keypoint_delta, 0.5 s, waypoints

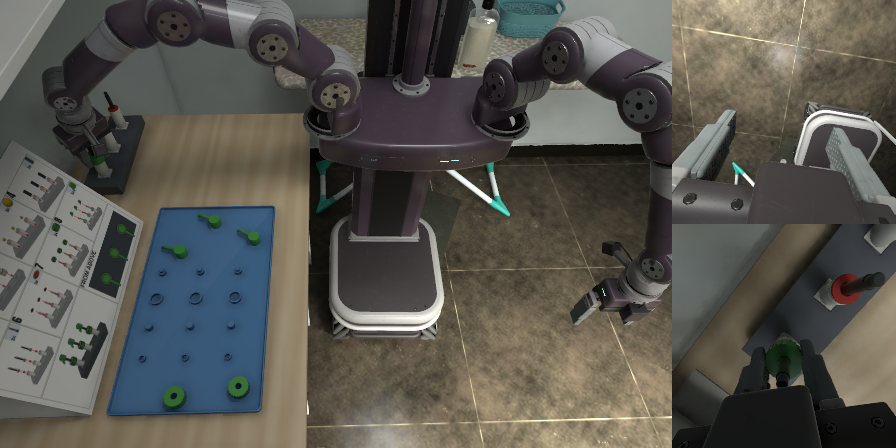R -555 740 729, -21 96 17, 61 -1 79, 34. L 557 855 385, 0 100 0, -100 0 1, 94. Base. Camera 1633, 0 81 59, 100 -1 0

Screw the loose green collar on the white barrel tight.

R498500497504499512501500495 L500500500500500500500500500 B500500500
